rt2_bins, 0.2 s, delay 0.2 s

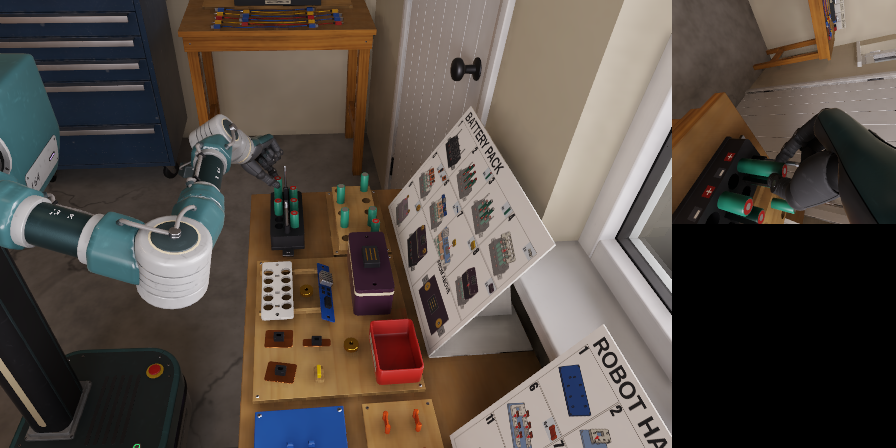R 498 176 92, 57 2 -82, -3 100 0, 5, tips 16 33 124, 16 59 125, 7 45 62, -10 43 56, -22 41 51. Camera 563 -749 758, 6 75 -65, 100 -6 2

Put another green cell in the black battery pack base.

0 127 128 125 128 128 128 255 128 128 128 128 128 128 128 128 128 128 128 128 128 128 128
